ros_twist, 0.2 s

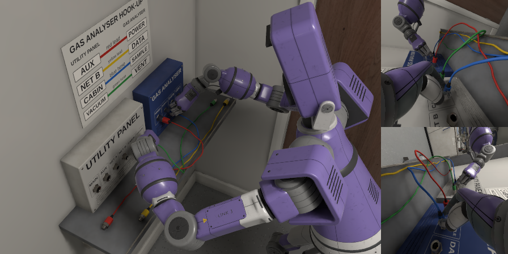R 621 -176 108, 68 4 -73, -7 100 -2, 2, tips 17 35 124, 17 59 126, 6 45 63, -10 43 55. L 629 62 107, 68 -6 -73, 10 99 1, 2, tips 20 -36 123, 16 -60 125, 7 -45 62, -10 -43 56. Base. Camera 23 821 1108, 34 -65 -68, -89 -46 0

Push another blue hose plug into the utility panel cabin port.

right_twist: {linear: {x: 0.005, y: 0.002, z: 0.000}, angular: {x: 0.00, y: 0.00, z: 0.00}}
right_gripper: {position: 0.000}
right_thumb: {thumb_x: 0.000, thumb_y: 0.000, thumb_z: 0.000}
right_index: {index_x: 0.000, index_y: 0.000, index_z: 0.000}
right_middle: {middle_x: 0.000, middle_y: 0.000, middle_z: 0.000}
right_ring: {ring_x: 0.000, ring_y: 0.000, ring_z: 0.000}
left_twist: {linear: {x: 0.005, y: -0.004, z: -0.002}, angular: {x: 0.00, y: 0.00, z: 0.00}}
left_gripper: {position: 0.000}
left_thumb: {thumb_x: 0.000, thumb_y: 0.000, thumb_z: 0.000}
left_index: {index_x: 0.000, index_y: 0.000, index_z: 0.000}
left_middle: {middle_x: 0.000, middle_y: 0.000, middle_z: 0.000}
left_ring: {ring_x: 0.000, ring_y: 0.000, ring_z: 0.000}
cmd_vel: {linear: {x: 0.000, y: 0.000}, angular: {z: 0.00}}
